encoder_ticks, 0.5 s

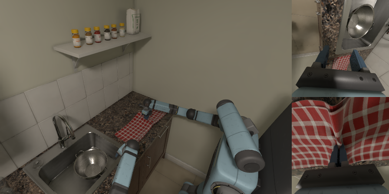R joints 59 28 -49 63 -126 98 24, 755 -333 953, 0 0 -100, -2 -100 0, 3. L joints 83 46 -84 114 63 -83 -21, 595 211 1089, 42 0 -91, 91 0 42, 60. Torso joints 350. Camera 200 655 1921, 42 -72 -54, -84 -53 6
2722,2367,1490,2764,618,3162,2317,3,2987,2573,1093,3348,2761,1100,1805,60,350

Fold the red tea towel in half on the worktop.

2742,2374,1494,2779,630,3191,2323,4,2987,2573,1093,3348,2761,1100,1805,60,350
